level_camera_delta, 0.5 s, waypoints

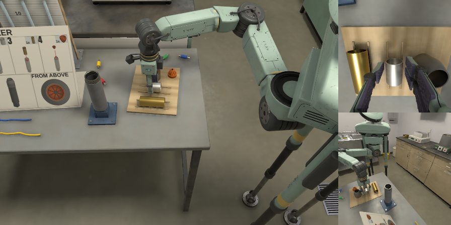R -57 818 739, 1 100 0, 8 0 100, 47. Base. Camera 859, 1 81 59, 100 -1 0

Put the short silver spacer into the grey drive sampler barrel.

R499508501500500500480 B500500500
